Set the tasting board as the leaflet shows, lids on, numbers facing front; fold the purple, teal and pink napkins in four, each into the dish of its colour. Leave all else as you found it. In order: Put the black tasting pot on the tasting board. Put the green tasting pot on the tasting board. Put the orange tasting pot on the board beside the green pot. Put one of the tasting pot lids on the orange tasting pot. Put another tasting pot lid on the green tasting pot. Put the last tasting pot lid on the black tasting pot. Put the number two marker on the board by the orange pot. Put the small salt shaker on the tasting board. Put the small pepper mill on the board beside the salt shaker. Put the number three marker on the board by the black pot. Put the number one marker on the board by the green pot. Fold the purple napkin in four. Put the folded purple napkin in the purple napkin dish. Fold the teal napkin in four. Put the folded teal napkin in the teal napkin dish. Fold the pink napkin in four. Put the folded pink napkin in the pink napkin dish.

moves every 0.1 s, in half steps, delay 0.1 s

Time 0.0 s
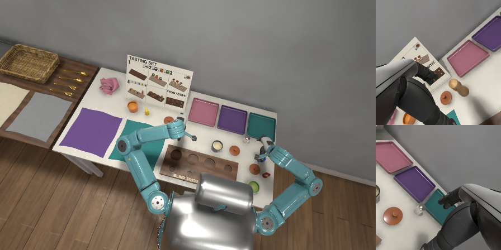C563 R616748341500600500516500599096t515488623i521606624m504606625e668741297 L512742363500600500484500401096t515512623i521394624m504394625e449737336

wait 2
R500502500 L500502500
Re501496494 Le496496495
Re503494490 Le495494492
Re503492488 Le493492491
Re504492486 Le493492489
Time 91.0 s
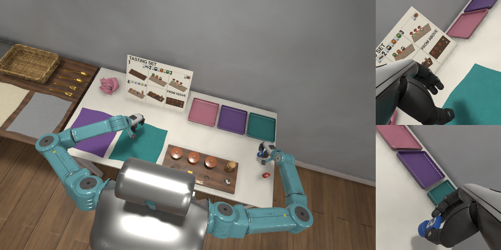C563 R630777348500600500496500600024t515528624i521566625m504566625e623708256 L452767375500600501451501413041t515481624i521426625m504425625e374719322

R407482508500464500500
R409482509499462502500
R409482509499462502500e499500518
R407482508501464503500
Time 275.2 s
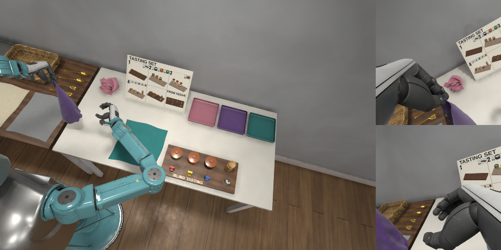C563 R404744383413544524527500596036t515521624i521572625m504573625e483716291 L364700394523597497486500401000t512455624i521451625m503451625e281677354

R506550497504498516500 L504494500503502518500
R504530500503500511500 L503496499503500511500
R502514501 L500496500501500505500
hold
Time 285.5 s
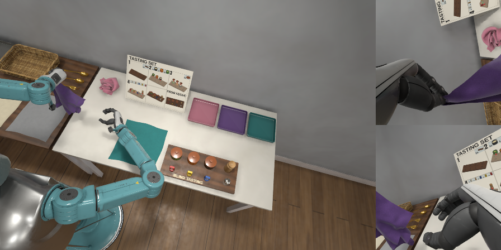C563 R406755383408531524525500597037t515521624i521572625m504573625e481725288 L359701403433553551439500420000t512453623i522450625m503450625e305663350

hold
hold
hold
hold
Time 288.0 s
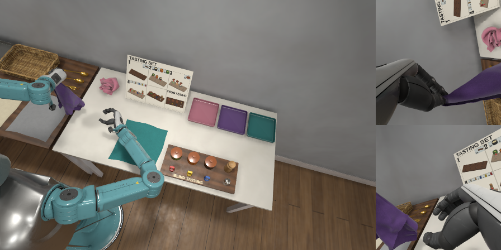C563 R406755383408531524525500597037t515521624i521572625m504573625e481725288 L359701403433553552439500421000t512453623i522450626m503450625e305663350

hold
hold
hold
hold
hold
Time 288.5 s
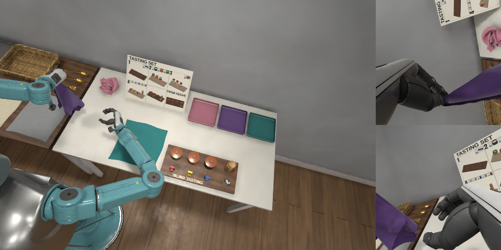C563 R406755383408531524525500597037t515521624i521572625m504573625e481725288 L359701403433553551439500421000t512453623i522450626m503450625e305663350

hold
hold
hold
hold
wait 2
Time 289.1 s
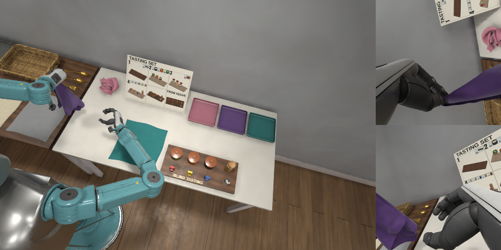C563 R406755383408531524525500597037t515521624i521572625m504573625e481725288 L359701403433553551439500421000t512453623i522450626m503450625e305663350

hold
hold
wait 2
R497500501 L500500500500502500500
R496500502500498500500 L500500500500504500500
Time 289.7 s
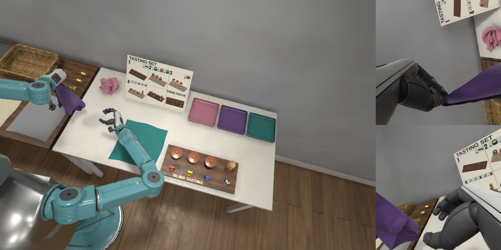C563 R406755383408531524525500597037t515521624i521572625m504573625e481725288 L359701403433553551439500421000t512453623i522450626m503450625e305663350

R495500504 L499500497500510500500
R495500509500496500500 L499500497500514500500
R491500511500494500500 L499500497500518500500
R490498513501494503500 L499500497500522500500
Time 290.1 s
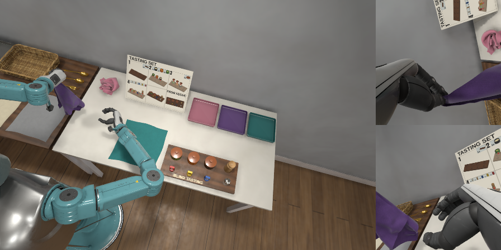C563 R405755383407531522523500597037t515521624i521572625m504573625e481724291 L359701402436553556434500425000t512453623i522450625m503450625e302663350

R488500512501494503500 L497500498500524500500e463496499
R488500512499494502500 L498500496500524500500
R488500512500494500500 L499500497500524500500
R487500513502494501500 L499502497500524500500
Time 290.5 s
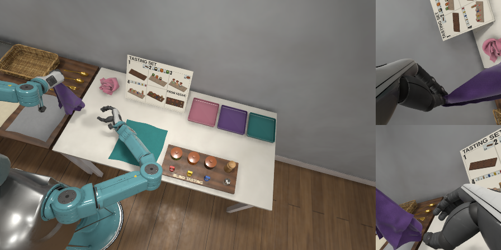C563 R402755386406529518519500598037t515521624i521572625m504573625e480720296 L359701402446553566423500437000t512454623i521450625m503450625e294663350

R489500514499494502500 L499500497500524500500
R488500512499494502500 L499500497500526500500
R488500512500494500500 L499500497500526500500
R488500512500494500500 L498500496500524500500
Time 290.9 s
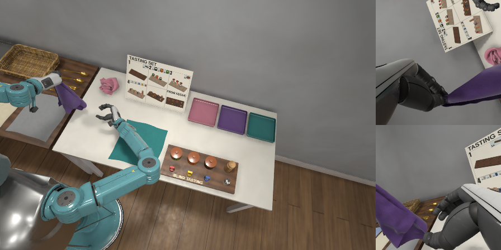C563 R400755388405528514514500599037t515521624i521572625m504573625e478717301 L359701402459553574413500452000t512454623i521450625m503451625e286664350

R488498512501494503500 L499500497500524500500
R490500513501494503500 L498500499500524500500e460504493
R488500512 L498500499498524499500
R487500513500494500500 L498500496498526499500
